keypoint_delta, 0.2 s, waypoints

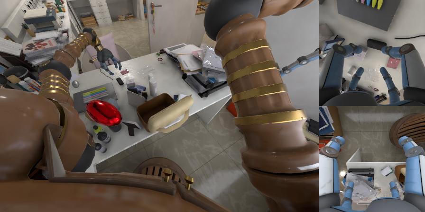R 564 263 296, 0 100 0, -96 0 29, 195, tips 0 -110 179, 109 0 179, 0 109 179, -109 0 179. L -398 593 796, 28 96 -8, -96 28 1, 85, tips 0 52 179, 52 0 179, 0 -52 178, -52 0 179. Camera 738, 0 82 57, 100 0 0

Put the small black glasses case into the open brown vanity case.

R500500500500500500500500499 L500518511493501504499498473t500500500i500500500m500500500r500500500
